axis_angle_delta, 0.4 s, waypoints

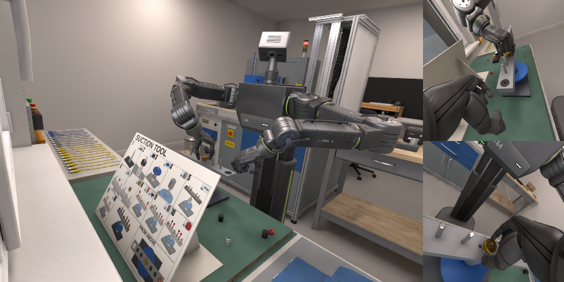R 443 6 974, 0 0 -100, -92 39 0, 22, tips 12 15 104, 13 63 106, 6 37 62, -8 34 55, -18 33 50. L 440 211 982, -21 -15 -96, -57 82 0, 17, tips 14 -19 90, 14 -60 92, 5 -37 62, -8 -34 55, -18 -33 50. Base. Camera 992 625 1273, -66 -70 -27, -74 66 8

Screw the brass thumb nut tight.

right position: -0.2 0.0 -0.1; rotation: -0.02 0.01 -1.00 5.5; gripper: 0.0; thumb: 0.1 0.7 0.0; index: 0.0 -0.8 0.0; middle: 0.0 0.0 0.0; ring: 0.0 0.1 0.0; little: 0.0 0.0 -0.1
left position: 0.0 0.0 0.0; gripper: 1.6; thumb: -0.1 0.0 0.0; middle: 0.0 0.0 0.0; ring: 0.0 0.0 0.0; little: 0.0 0.0 0.0
base: 0.0 0.0 0.0
